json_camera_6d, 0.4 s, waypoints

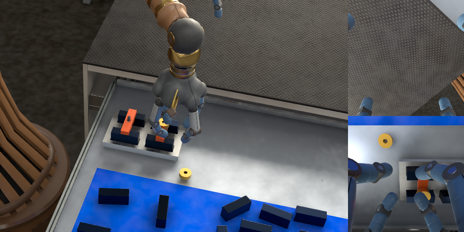R 4 27 1494, -8 73 67, -56 -59 58, 57, tips 0 -43 179, 35 0 179, 0 34 179, -35 0 179. L 20 -321 1640, -9 73 68, -33 62 -71, 195, tips 0 110 179, 110 0 179, 0 -110 179, -110 0 179. Camera 1147, 8 -73 -68
{"right": {"position": [0.004, 0.027, 1.494], "rotation": [-0.826, 0.329, -0.458, -0.558, -0.594, 0.580], "gripper": 0.057, "thumb": [0.000, -0.043, 0.179], "index": [0.035, 0.000, 0.179], "middle": [0.000, 0.034, 0.179], "ring": [-0.035, 0.000, 0.179]}, "left": {"position": [0.020, -0.321, 1.640], "rotation": [0.941, 0.284, -0.186, -0.328, 0.620, -0.713], "gripper": 0.195, "thumb": [0.000, 0.110, 0.179], "index": [0.110, 0.000, 0.179], "middle": [0.000, -0.110, 0.179], "ring": [-0.110, 0.000, 0.179]}}

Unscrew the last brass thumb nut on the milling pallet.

{"right": {"position": [-0.002, 0.016, 1.503], "rotation": [-0.996, -0.041, -0.083, -0.033, -0.681, 0.732], "gripper": 0.042, "thumb": [0.000, -0.035, 0.178], "index": [0.031, 0.000, 0.179], "middle": [0.000, 0.032, 0.179], "ring": [-0.032, 0.000, 0.179]}, "left": {"position": [0.020, -0.321, 1.640], "rotation": [0.941, 0.283, -0.186, -0.328, 0.621, -0.712], "gripper": 0.195, "thumb": [0.000, 0.110, 0.179], "index": [0.110, 0.000, 0.179], "middle": [0.000, -0.110, 0.179], "ring": [-0.110, 0.000, 0.179]}}
